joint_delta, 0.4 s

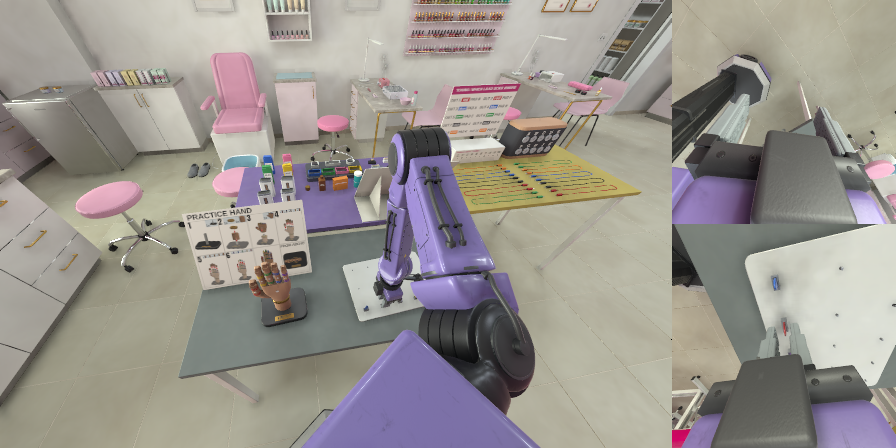R joints 122 32 -22 122 -36 8 -68, 273 -426 57, 0 0 -100, 88 -48 0, 20. L joints 123 113 79 132 34 148 -122, 298 440 369, 0 0 -100, 99 12 0, 94. Torso joints 843. Head -42 45. Camera 110 -54 801, 53 -47 -71, -67 -74 0

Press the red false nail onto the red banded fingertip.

R461504518477501514500500
